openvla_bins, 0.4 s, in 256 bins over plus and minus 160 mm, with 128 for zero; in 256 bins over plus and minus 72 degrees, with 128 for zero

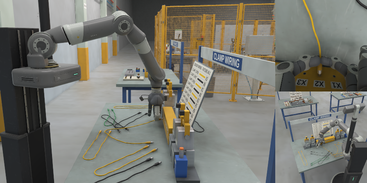R 113 174 1566, 0 98 22, -5 -22 97, 0, tips 0 -13 158, 30 107 171, 0 7 161, -30 95 176. Base. Camera 1409, 0 -97 -22

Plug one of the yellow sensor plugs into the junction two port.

129 123 129 128 128 126 0 128 130 127 128 128 128 128 125 126 128 128 128 128 128 128
